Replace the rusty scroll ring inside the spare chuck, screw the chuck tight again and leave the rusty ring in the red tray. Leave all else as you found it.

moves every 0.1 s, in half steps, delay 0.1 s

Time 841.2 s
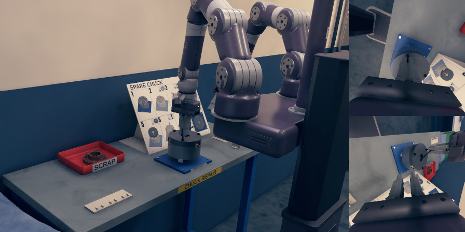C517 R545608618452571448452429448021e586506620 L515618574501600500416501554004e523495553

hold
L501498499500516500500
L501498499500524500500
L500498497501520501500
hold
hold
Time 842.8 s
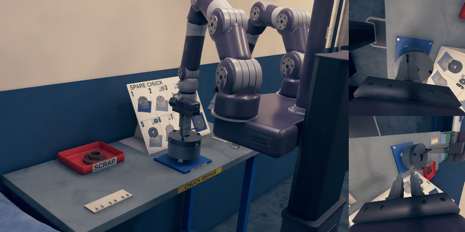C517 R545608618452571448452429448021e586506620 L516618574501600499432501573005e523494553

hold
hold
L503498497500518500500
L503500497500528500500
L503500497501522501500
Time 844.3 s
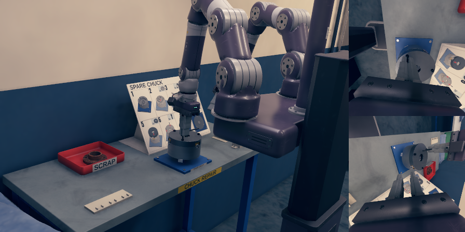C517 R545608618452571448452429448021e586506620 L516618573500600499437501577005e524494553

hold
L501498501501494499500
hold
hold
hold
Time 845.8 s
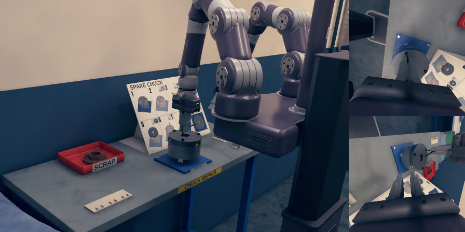C517 R545608618452571448452429448021e586506620 L515615576500600500417500556004e524493552

L491494520500428500500
L491494517500428500500
L491494517500428500500
L491494517500428500500
L490494518500428500500
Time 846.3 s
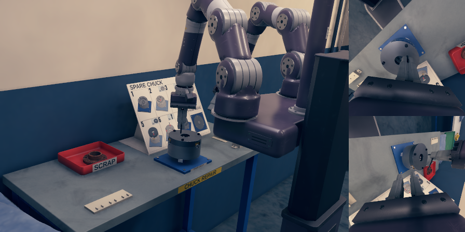C517 R545608618452571448452429448021e586506620 L512614581500600499400500494004e524494553

L488496517501428501500
L488498517501428501500
L490498515500430500500
L490498512500430500500
L491498511501428501500
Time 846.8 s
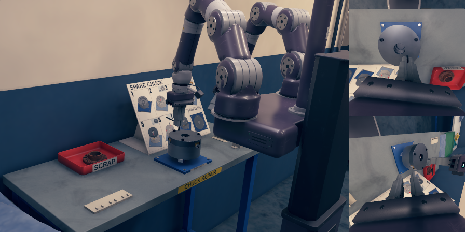C517 R545608618452571448452429449021e586506620 L509614586500600499424500435004e522495554

L493498513501428501500
L493500515500428500500
L493500515501428499500
L493500513501428501500
L494500511501428501500
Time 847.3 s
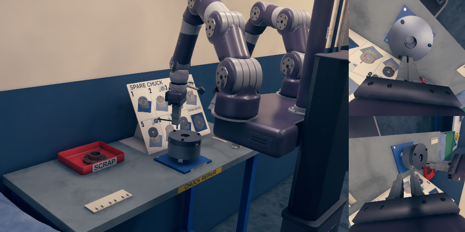C517 R545608618452571448452429449021e586506620 L507614590501600499479500402004e521497556

L495502513500428500500
L495502513500428500500
L494502511501432501500
L495500510501440501500
L498502504500460500500
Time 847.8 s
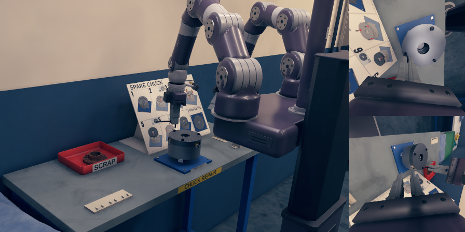C517 R545608618452571448452429449021e586506620 L506615594500600499541499409004e521500558

L500506500500480500500
L500508497
L500506497501498501500
L501504499
hold
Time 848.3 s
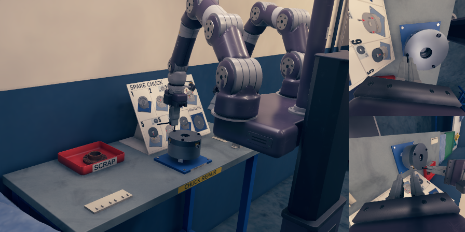C517 R545608618452571448452429449021e586506620 L506617595500600500554500416004e521501559

L500500497
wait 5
L500500497
hold
L500502497
hold
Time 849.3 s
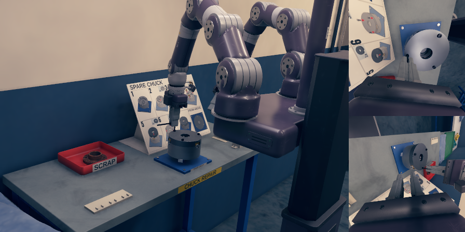C517 R545608618452571448452429449021e586506620 L506617595500600500554500416004e521502559

hold
L500500497
L500502497
hold
hold
hold
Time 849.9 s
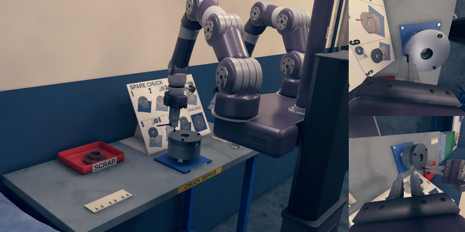C517 R545608618452571448452429449021e586506620 L506618595500600500554500416004e520502559

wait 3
L500500497
hold
hold
L500498497500514500500
L499498499500526500500
L499498499501534499500
L500500500501534499500
L500500500500534500500
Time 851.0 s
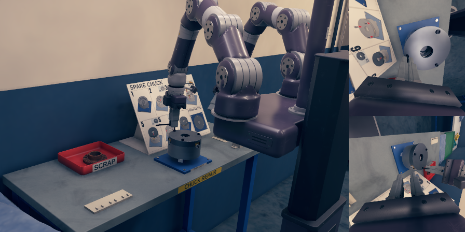C517 R545608618452571448452429449021e586506620 L506618595500600500540500408004e520502559

L500500500499534501500
L499500501500532500500
L499500501500530500500
L500500500501520499500
hold
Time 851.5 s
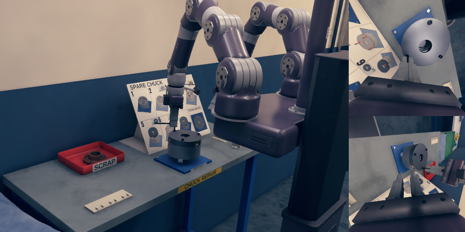C517 R545608618452571448452429448021e586506620 L505618595500600499512499401004e520503560

hold
hold
L500500500501514501500
L500500500501526501500
L500500500501532501500
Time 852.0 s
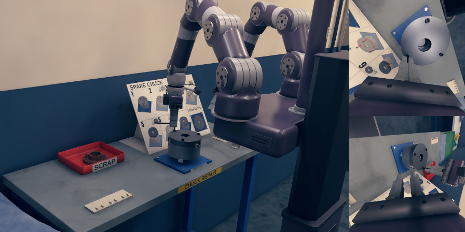C517 R545608618452571448452429448021e586506620 L505618595501600499505499400004e520503560

L500500500500534500500
L499500501500534500500
L499500501501534499500
L499500501503534500500
L500500500501530501500
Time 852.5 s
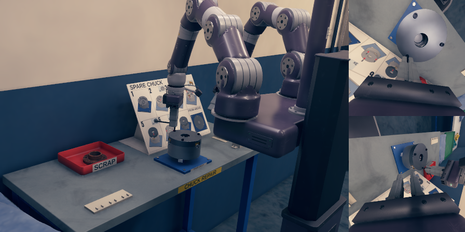C517 R545608618452571448452429449021e586506620 L505618596501600499475499403004e520503560

L500500500501520501500
hold
hold
hold
L500500500500512500500
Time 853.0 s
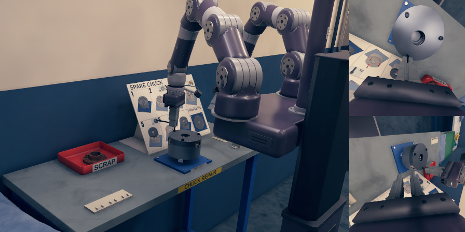C517 R545608618452571448452429449021e586506620 L505618596500600500460500408004e520503560

L500500500500526500500
L500500500501534501500
L500500500501534501500
L501500501500534500500
L501500501501534499500
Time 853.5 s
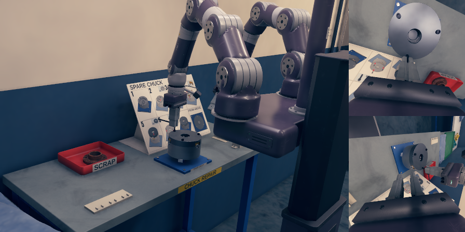C517 R545608618452571448452429449021e586506620 L506618596500600499442499419004e520503560

L501500501503534500500
L501498501503530500500
L500498500501520501500
hold
hold
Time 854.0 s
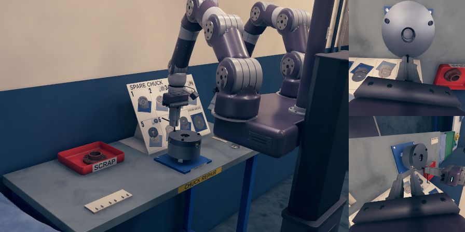C517 R545608618452571448452429449021e586506620 L506618597500600499422500437004e521503560

L500498500500512500500
L501500501500526500500
L501500501503534500500
L500500500503534500500
L500500500501534499500
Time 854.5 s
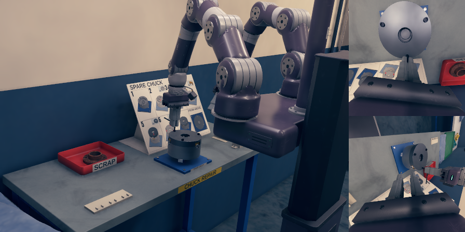C517 R545608618452571448452429448021e586506620 L506618597500600499413500450004e521504560

L501500501500534500500
L501500501501534501500
L501498501501530501500
L500498500503520500500
hold
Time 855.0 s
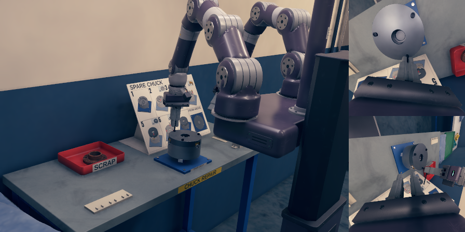C517 R545608618452571448452429448021e586506620 L507618597500600499402500478004e521504561

hold
hold
L500500500501512501500
L503500500501526501500
L503500500501534501500
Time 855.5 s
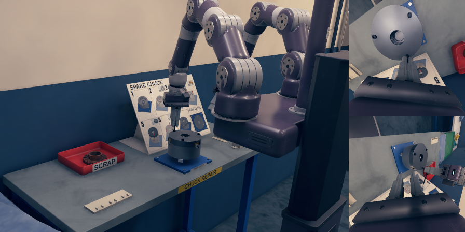C517 R545608618452571448452429449021e586506620 L507618597500600499401500485004e521504560

L503500500501534499500
L503498500501534499500
L503498500503532500500
L503498500501534501500
L501498499500532500500
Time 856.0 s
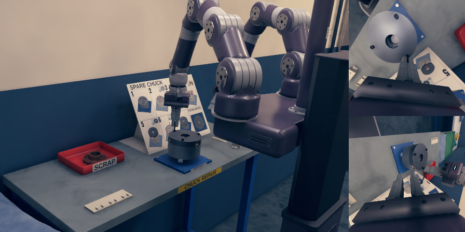C517 R545608618452571448452429448021e586506620 L507618597500600499401500515004e521503560

L501498499501520499500
L500498500
hold
hold
L501498501501514501500
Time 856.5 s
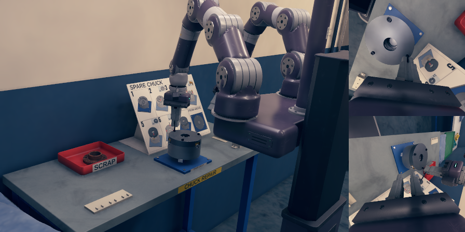C517 R545608618452571448452429448021e586506620 L507618597501600499404501529004e521503560

L503498500501528501500
L503498500501534501500
L503498500501534499500
L503498500501534499500
L504498499500536500500
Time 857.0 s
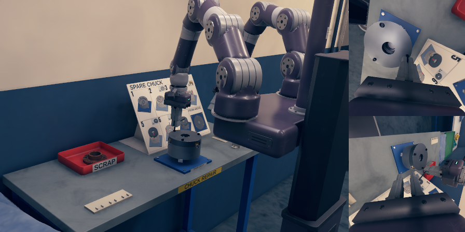C517 R545608618452571448452429448021e586506620 L508618597500600499414501551004e522503560

L504498499501536501500
L503498500501534499500
L503498500501522499500
hold
L503498500501504501500
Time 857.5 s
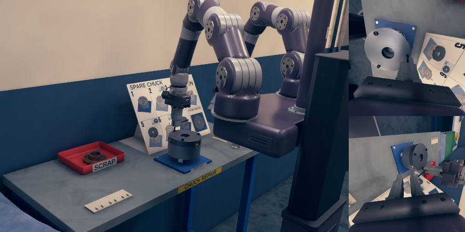C517 R545608618452571448452429448021e586506620 L508618597501600499429501570004e522503560

hold
hold
L503498500500516500500
L503500500500528500500
L504498499500536500500
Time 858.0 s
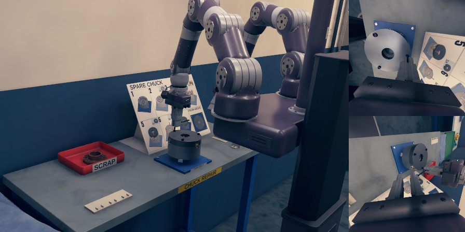C517 R545608618452571448452429448021e586506620 L508618597500600499433501575004e522503560

L503498497501534501500
L501498499501524501500
hold
hold
L503498500500518500500
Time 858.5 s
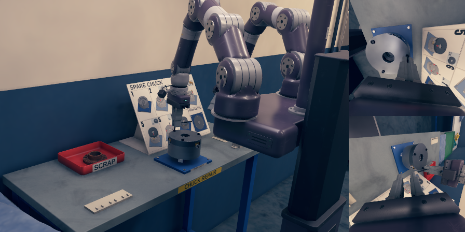C517 R545608618452571448452429448021e586506620 L508618596500600499448500585004e522503560

L504498499500528500500
L504498499500524500500
hold
hold
L503498500503518500500
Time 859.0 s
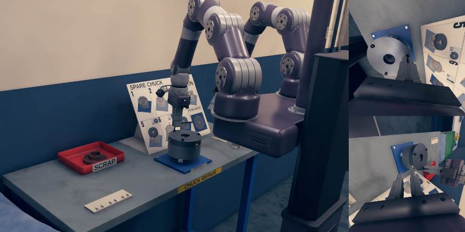C517 R545608618452571448452429448021e586506619 L509618596500600499458501591004e522503560

L503498497503528500500
L503498497500524500500
L503498500500512500500
hold
hold
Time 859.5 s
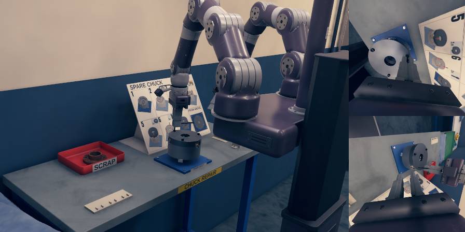C517 R545608618452571448452429449021e586506620 L509618596500600499469501595005e522503560

L503498497501518501500
L503498497501530501500
L503498497500524500500
hold
hold
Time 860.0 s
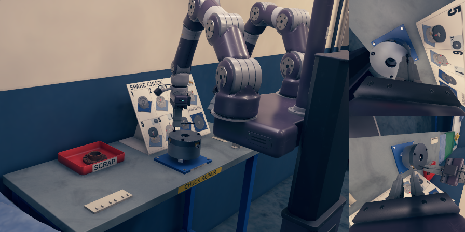C517 R545608618452571448452429449021e586506620 L509618596500600499480501598005e522503560

L503498500503494500500
L503498500503484500500
L501498501503488500500
hold
L501498501500500500500
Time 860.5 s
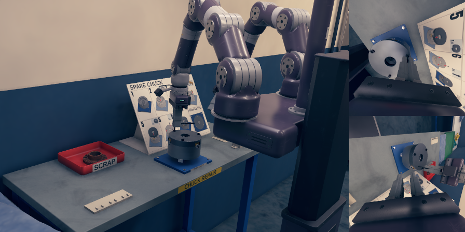C517 R545608618452571448452429448021e586506620 L509618596500600500473500596004e522503560

hold
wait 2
L503498500
L503496500
L501494499
L501490499
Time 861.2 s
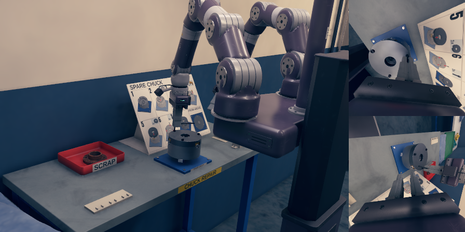C517 R545608618452571448452429448021e586506620 L509618596500600499473501596004e522503560

L503486500501498499500
L503484500500490500500
L506480500501478501500
R503498497501500501500 L510480499501458501500
L513492496500440500500
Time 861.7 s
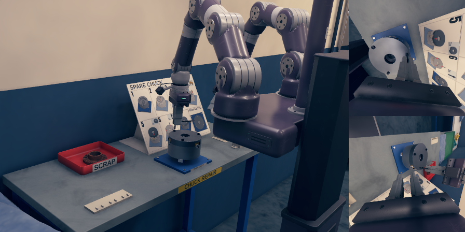C517 R545608618452571448452429448021e586505619 L509616596500600500462500593004e523501559

L511496497500432500500
L510496499500430500500
R499498496 L511496497500430500500
L513494496500428500500
L513494493501428499500
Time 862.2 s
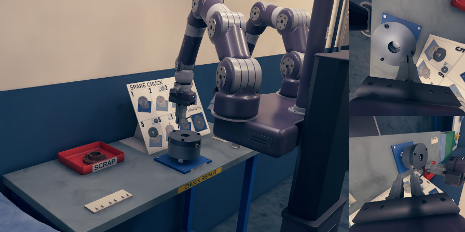C517 R545608618452571448452429448021e586506619 L512615596500600499415500553004e525500559

L511494495501430499500
L511494495500430500500
L510496493499430499500
L512496492500430500500
L512496492500428500500
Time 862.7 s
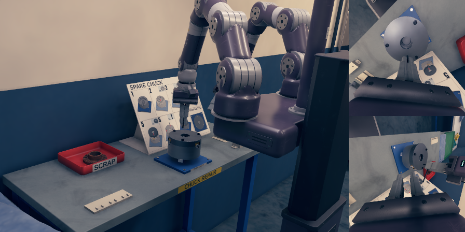C517 R545608618452571448452429448021e586506619 L515614595500600500400500492004e527499558

L512496492500428500500
L510498493500430500500
L512498492500430500500
L513498493500430500500
L514496492500430500500
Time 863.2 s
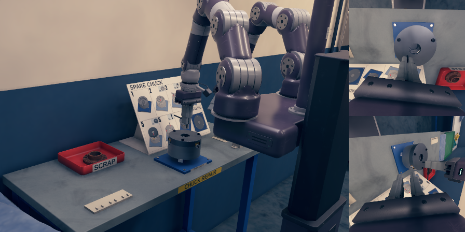C517 R545608618452571448452429448021e586506619 L518614594500600499425500434004e528498558

L513498490500430500500
L512498489501428499500
L513498490501428499500
L514498492500430500500
L514500492500430500500
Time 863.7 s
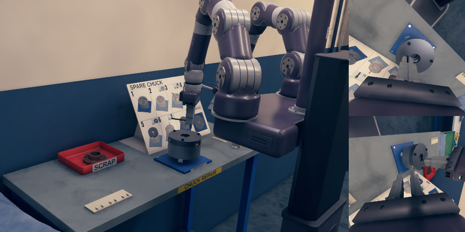C517 R545608618452571448452429448021e586506619 L522614592501600500480500402004e530497557

L516500491500430500500
L517500489500430500500
L517498489500430500500
L516500491500428500500
L516502491500428500500
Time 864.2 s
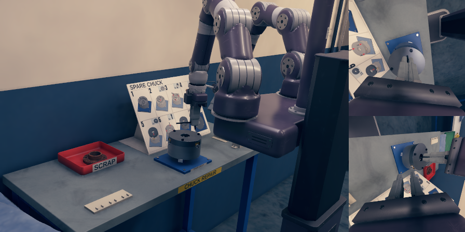C517 R545608618452571448452429448021e586506619 L526614591501600500542500409004e533496557

L517502492500430500500
L517500492500434500500
L514500492500442500500
L510504493501462501500
L504506496500480500500
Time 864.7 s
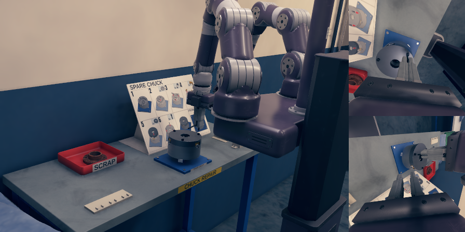C517 R545608618452571448452429448021e586506619 L530615589500600500585499448004e535496557

L502506496
L500506497
L500506497
hold
hold
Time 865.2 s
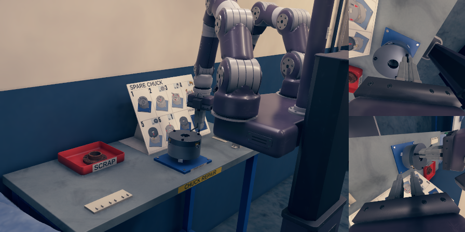C517 R545608618452571448452429448021e586506619 L530617589501600499588499452004e535497558

hold
hold
hold
hold
L499500496
hold
L499500496
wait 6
L500500497
L499502496
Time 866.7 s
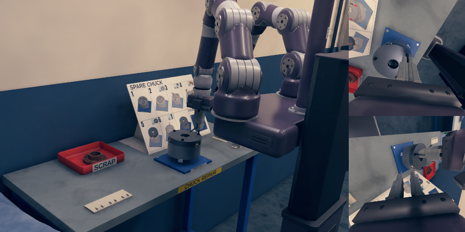C517 R545608618452571448452429448021e586506619 L530617589501600500588499452004e535497558

hold
L499502496
hold
L499502496
hold
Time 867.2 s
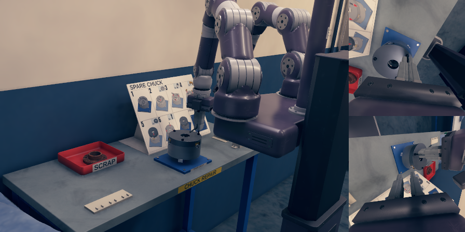C517 R545608618452571448452429448021e586506619 L530617589501600500588499452004e535498558

hold
L499502496
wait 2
L499502496500496503500
L500502497500492503500
L500502494500490500500
